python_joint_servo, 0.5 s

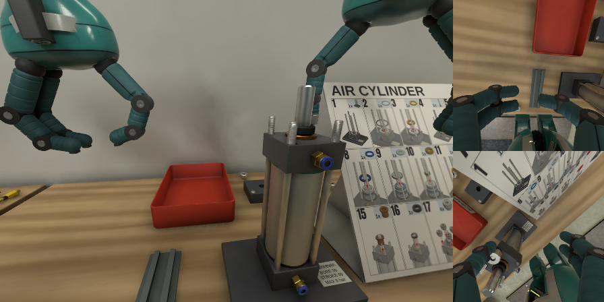R joints 127 74 -108 120 -63 74 16, 367 -200 224, 0 0 -100, -70 -71 0, 101, tips 0 -61 145, 12 57 147, -12 58 147. L joints 97 56 -74 108 -78 85 -16, 419 104 184, 2 -8 -100, 2 -100 8, 27, tips 0 22 129, 12 -21 131, -12 -21 130. Torso joints 488. Base. Head -9 17. Camera 201 -14 241, 94 -14 -30, -15 -99 0
right.servo_j([2.224, 1.291, -1.879, 2.097, -1.102, 1.295, 0.277])
right.gripper.move(0.101)
right.move_thumb(0.000, -0.061, 0.145)
right.move_index(0.012, 0.057, 0.147)
right.move_middle(-0.012, 0.058, 0.147)
left.servo_j([1.701, 0.986, -1.295, 1.890, -1.369, 1.475, -0.286])
left.gripper.move(0.027)
left.move_thumb(0.000, 0.022, 0.129)
left.move_index(0.012, -0.021, 0.131)
left.move_middle(-0.012, -0.021, 0.130)
torso.move(0.488)
base.move(0.000, 0.000, 0.000)
head.move(-0.151, 0.300)

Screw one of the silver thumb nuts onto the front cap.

right.servo_j([2.245, 1.323, -1.867, 2.198, -1.105, 1.289, 0.349])
right.gripper.move(0.099)
right.move_thumb(0.000, -0.059, 0.146)
right.move_index(0.012, 0.058, 0.147)
left.servo_j([1.700, 0.987, -1.294, 1.890, -1.368, 1.475, -0.287])
left.move_index(0.012, -0.021, 0.130)
head.move(-0.153, 0.300)
